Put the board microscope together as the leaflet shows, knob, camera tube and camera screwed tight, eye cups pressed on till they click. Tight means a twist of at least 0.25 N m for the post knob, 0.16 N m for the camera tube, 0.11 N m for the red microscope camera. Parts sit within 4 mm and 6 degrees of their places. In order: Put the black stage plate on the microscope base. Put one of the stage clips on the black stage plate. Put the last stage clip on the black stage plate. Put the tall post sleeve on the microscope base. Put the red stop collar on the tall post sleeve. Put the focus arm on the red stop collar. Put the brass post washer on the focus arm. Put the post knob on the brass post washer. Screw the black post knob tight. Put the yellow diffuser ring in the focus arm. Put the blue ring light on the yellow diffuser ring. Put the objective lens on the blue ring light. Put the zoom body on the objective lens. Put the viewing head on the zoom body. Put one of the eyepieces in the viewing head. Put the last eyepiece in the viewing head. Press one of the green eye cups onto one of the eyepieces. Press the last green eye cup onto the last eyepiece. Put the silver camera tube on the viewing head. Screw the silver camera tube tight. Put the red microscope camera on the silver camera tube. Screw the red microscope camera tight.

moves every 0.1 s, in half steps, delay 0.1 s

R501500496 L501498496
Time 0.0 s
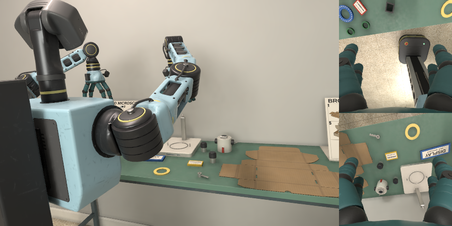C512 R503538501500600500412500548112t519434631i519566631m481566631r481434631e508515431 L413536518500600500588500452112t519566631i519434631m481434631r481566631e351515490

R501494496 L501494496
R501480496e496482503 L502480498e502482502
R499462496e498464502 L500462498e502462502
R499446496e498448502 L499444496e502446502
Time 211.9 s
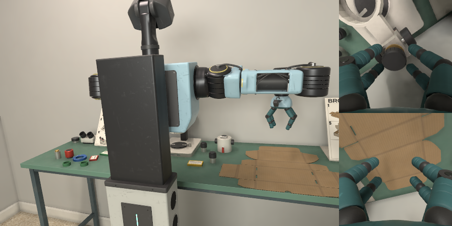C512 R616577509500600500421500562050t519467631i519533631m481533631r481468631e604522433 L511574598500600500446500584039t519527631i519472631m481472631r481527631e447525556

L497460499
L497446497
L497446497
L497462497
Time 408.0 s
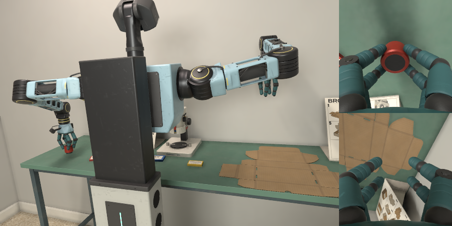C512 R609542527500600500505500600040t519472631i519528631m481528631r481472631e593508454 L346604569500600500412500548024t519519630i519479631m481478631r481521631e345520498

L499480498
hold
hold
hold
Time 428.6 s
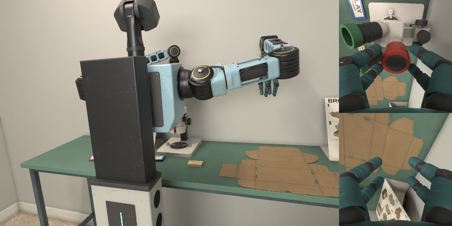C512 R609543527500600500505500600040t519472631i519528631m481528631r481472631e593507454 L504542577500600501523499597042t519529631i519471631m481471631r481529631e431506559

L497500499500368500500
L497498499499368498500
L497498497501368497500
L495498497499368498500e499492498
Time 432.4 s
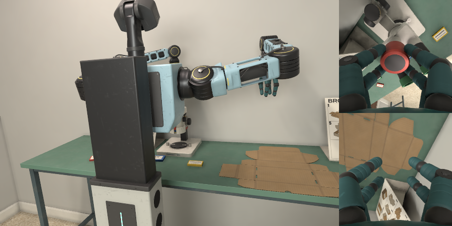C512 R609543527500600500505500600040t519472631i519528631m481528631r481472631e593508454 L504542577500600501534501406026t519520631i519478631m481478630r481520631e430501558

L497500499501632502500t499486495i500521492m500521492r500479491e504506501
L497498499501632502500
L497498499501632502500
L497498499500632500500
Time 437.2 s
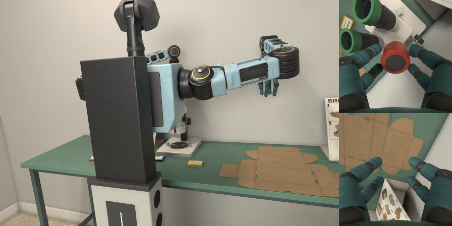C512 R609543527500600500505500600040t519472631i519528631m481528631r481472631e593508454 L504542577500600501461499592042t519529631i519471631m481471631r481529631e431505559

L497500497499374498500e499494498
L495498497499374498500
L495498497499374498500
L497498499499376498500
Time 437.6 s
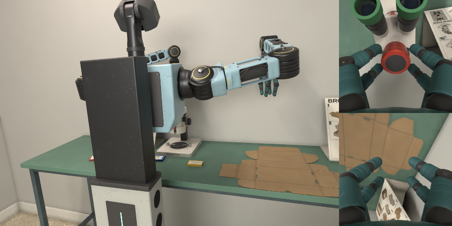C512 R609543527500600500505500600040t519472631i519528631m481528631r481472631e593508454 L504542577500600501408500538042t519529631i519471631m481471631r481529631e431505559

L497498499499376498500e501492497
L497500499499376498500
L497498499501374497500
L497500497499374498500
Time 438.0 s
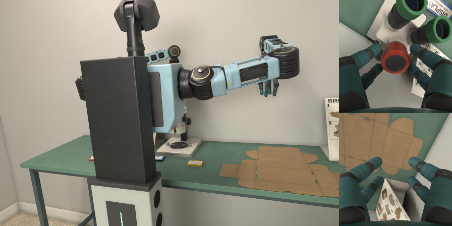C512 R609543527500600500505500600040t519472631i519528631m481528631r481472631e593508454 L504542577500600501407501463042t519529631i519471631m481471631r481529631e430504559

L497498499499374498500e501492497
L496500499499376498500
L496498499500376500500
L495500497499376498500
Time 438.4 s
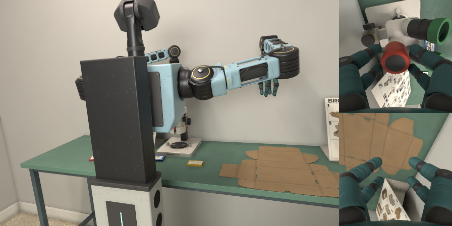C512 R609542527500600500505500600040t519472631i519528631m481528631r481472631e593507454 L504542577500600501460501409042t519529631i519471631m481471631r481529631e430503558

L497498497501374497500e499488496
L497498499501374497500
L497498499499374498500
L497498499499376498500
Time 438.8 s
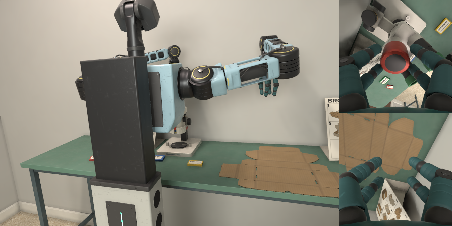C512 R609543527500600500505500600040t519472631i519528631m481528631r481472631e593508454 L504542577500600501535501406042t519529631i519471631m481471631r481529631e430501558

L497500499499382498500e503490497
L497500499500394500500
L497500497500420500500t500495500i500504500m500504500r500496500
L497498497500456500500
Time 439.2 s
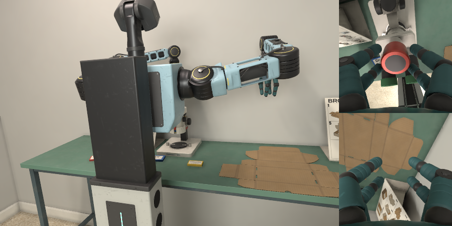C512 R609542527500600500505500600040t519472631i519528631m481528631r481472631e593507454 L504542577500600501589500454042t519529631i519471631m481471631r481529631e430500558

Li500504500r500496500
Lt500495500i500504500m500504500r500496500
Li500504500m500504500r500496500
Lt500496500i500504500r500496500
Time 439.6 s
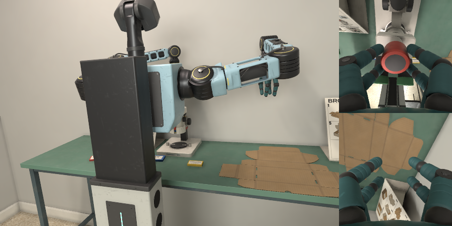C512 R609543527500600500505500600040t519472631i519528631m481528631r481472631e593507454 L504542577500600501596500472033t519524631i519475631m481475631r481525631e430499558

Lt500501500i500504500m500504500r500496500
Li500499500m500499500r500499500
Lt500494498i500508498m500508498r500493498
Lt500487496i500515495m500515495r500485495
Li500517495m500516495r500484495
Lt499490497
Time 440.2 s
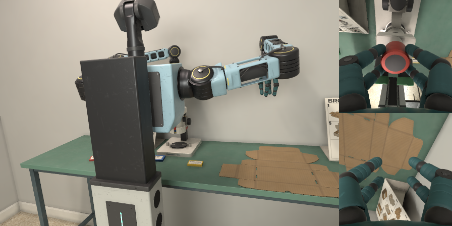C512 R609543527500600500505500600040t519472631i519528631m481528631r481472631e593507454 L504542577500600501596500472027t519521630i519478631m481478630r481521630e430499558

L495498497502516499500
L495498497500544500500
L497498497500578500500
L497498499500604500500t500490497i500516495m500516495r500485495
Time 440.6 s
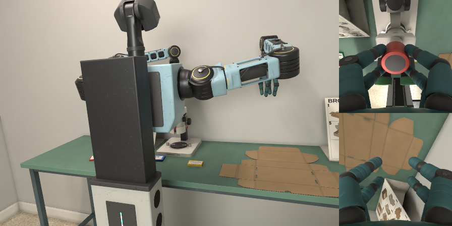C512 R609543527500600500505500600040t519472631i519528631m481528631r481472631e593507454 L504542577500600501590500457026t519521630i519479631m481478630r481521630e430499558

L497498499500618500500t500489497i500518494m500518494r500482494e504506501
L495498497501624502500t500487496i500520492m500520492r500480492
L497498497501626502500i500521492m500521492r500479492
L497498499500626500500
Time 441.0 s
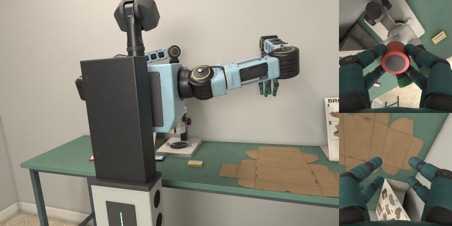C512 R609542527500600500505500600040t519472631i519528631m481528631r481472631e593507454 L504542577500600501539501408025t519520630i519479631m481479630r481521630e430501558

L497498499500626500500e504506501
L496498499500626500500
L497498497501626502500
L497498497501626502500
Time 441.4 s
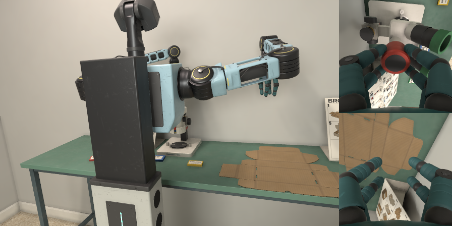C512 R609543527500600500505500600040t519472631i519528631m481528631r481472631e593508454 L504542577501600501463501407025t520520630i519479631m481479630r481520630e430502558

L497498499501626502500e506506500
L497498499499626503500
L497500497499624503500
L497500497501624502500
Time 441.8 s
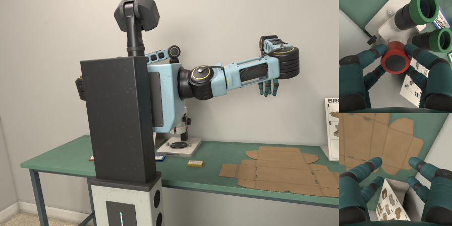C512 R609542527500600500505500600040t519472631i519528631m481528631r481472631e593508454 L504542577500600501409501460025t520520630i519479630m481479630r481520630e430504559

L497498497501626502500e504502499
L497498497501626502500
L497498499501620502500
L497500499501606502500
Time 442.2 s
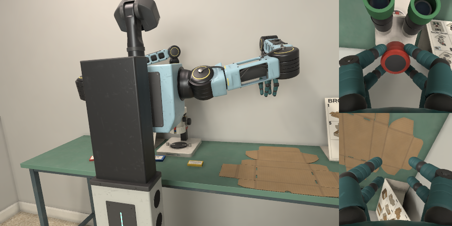C512 R609543527500600500505500600040t519472631i519528631m481528631r481472631e593508454 L504542577500600501406500535025t520520630i519479631m481479630r481520630e431505559

L496500499501580502500t499492498i500515495m500514496r500486495
L495498497500546500500t498491497i500517494m500516495r500483494
L495498497t498489496i500521492m500516494r500481492
Lt498488496i501523491m501517493r501478491
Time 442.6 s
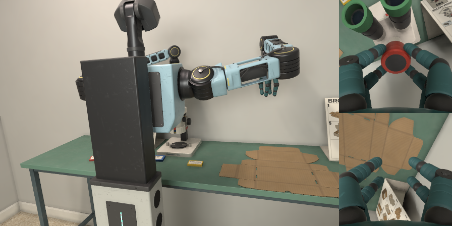C512 R609543527500600500505500600040t519472631i519528631m481528631r481472631e593508454 L504542577500600501429499571025t521519630i519478631m481481630r481521630e431506559

Li501523491m501517493
Li501523491m501517493r501479492
L495498497500494500500i501523491m501517493r501479492
L495498497500480500500e501490497
L495498497500474500500t499494498i500512496m500509497r500489496
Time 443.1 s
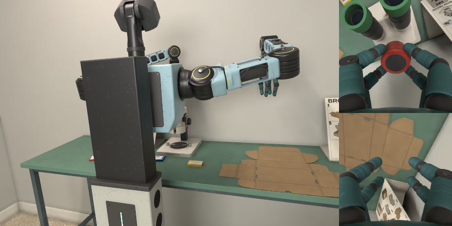C512 R609543527500600500505500600040t519472631i519528631m481528631r481472631e593508454 L504542577500600501429500570024t521519630i519479631m481481630r481520630e431506559

Lt500499500i500499500m500501500r500501500
Lt500502500i500498500m500498500r500503500
Lt500504500i500496500m500496500r500504500
Lt499507500i500494500m500493500r500507500
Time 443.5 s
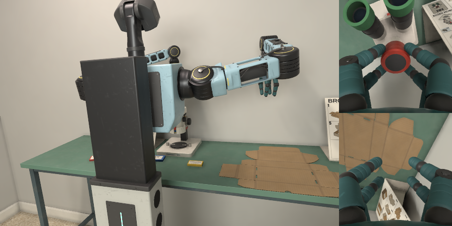C512 R609543527500600500505500600040t519472631i519528631m481528631r481472631e593508454 L503542577500600501421500561028t521521631i519477631m481479630r481521630e430505559

Lt499508500i500493500m500492500r500508500
Lt498506500i500496500
L497500499t498503500m500497500r500503500
Lm500499501r500500501
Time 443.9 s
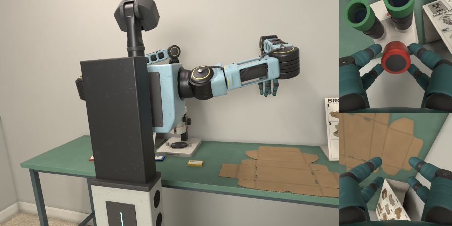C512 R609543527500600500505500600040t519472631i519528631m481528631r481472631e593508454 L503542577500600501421500561042t520529631i519471631m481472630r481529630e430505559

hold
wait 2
L497488497
L497470497
L497452497
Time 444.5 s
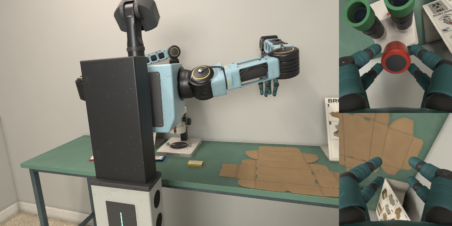C512 R609543527500600500505500600040t519472631i519528631m481528631r481472631e593508454 L504542577500600501421500561043t518529631i519471631m481471631r481529631e431505559

L497446497
L497454499e511472488
L496472499
hold
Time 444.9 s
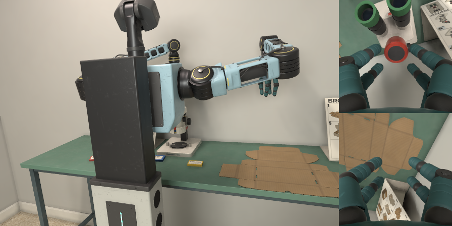C512 R609543527500600500505500600040t519472631i519528631m481528631r481472631e593508454 L504533577500600501421500562043t518529631i519471631m481471631r481529631e432501557

hold
hold
hold
L491476497
L477454499e491466490
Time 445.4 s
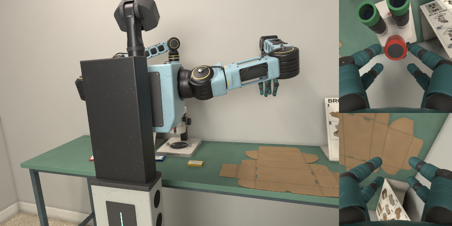C512 R609543527500600500505500600040t519472631i519528631m481528631r481472631e593507454 L503532577500600501421500561043t518529631i519471631m481471631r481529631e432499557

L446452501e454456494
L410468502e418462502
L383486503e391484509
L367496506e379492504
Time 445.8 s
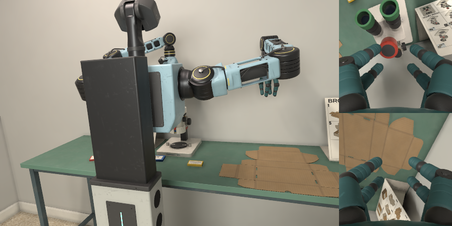C512 R609543527500600500505500600040t519472631i519528631m481528631r481472631e593508454 L496525577501600502421499562043t518529631i519471631m481471631r481529631e425493556

L363500507e378494494
L365502505496500501500e382500487
L367500504
L370500503
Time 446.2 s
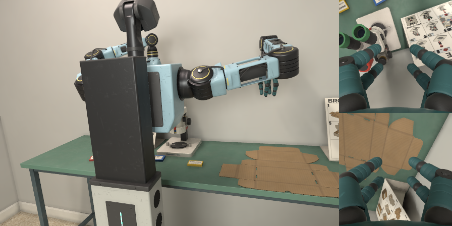C512 R609542527500600500505500600040t519472631i519528631m481528631r481472631e593508454 L473525578501600501421500561043t518529631i519471631m481471631r481529631e402492556

L390500505
L417500502
L452500501
hold
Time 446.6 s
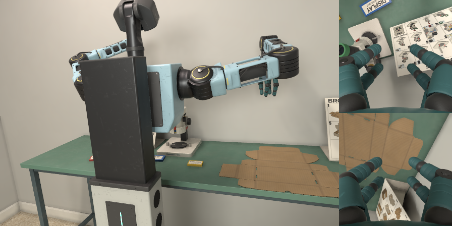C512 R609542527500600500505500600040t519472631i519528631m481528631r481472631e593507454 L453525579501600501421501562043t518529631i519471631m481471631r481529631e386496552

hold
L497500499
hold
hold
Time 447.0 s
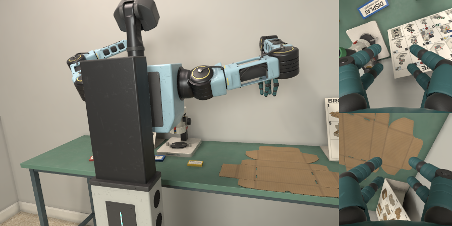C512 R609543527500600500505500600040t519472631i519528631m481528631r481472631e593507454 L451525579500600500421500562043t518529631i519471631m481471631r481529631e384496552

hold
hold
hold
hold
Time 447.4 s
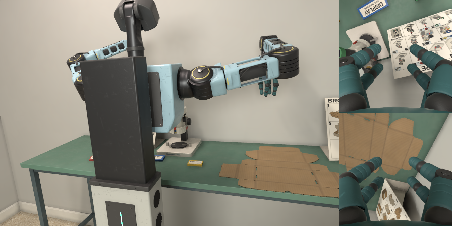C512 R609542527500600500505500600040t519472631i519528631m481528631r481472631e593507454 L451525579500600500421500561043t518529631i519471631m481471631r481529631e384496552

hold
hold
hold
hold
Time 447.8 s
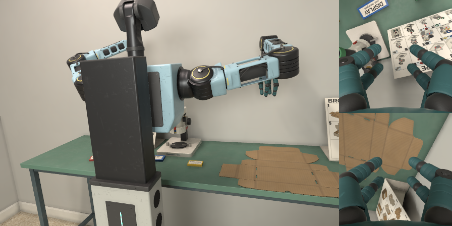C512 R609542527500600500505500600040t519472631i519528631m481528631r481472631e593507454 L451525579500600500421500561043t518529631i519471631m481471631r481529631e384496552

done
